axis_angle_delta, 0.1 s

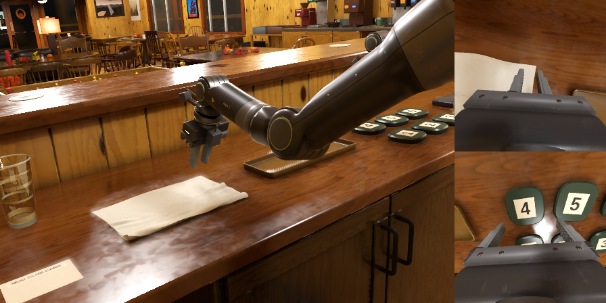R 677 -371 76, 0 0 -100, 0 -100 0, 110. L 748 270 54, 40 2 -91, 8 -100 1, 26. Camera -162 820 422, 78 -55 -31, -59 -80 -7

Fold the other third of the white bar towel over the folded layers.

right position: 0.0 0.0 -0.1
left position: 1.5 -0.2 -2.3; rotation: 0.17 -0.36 -0.92 3.8
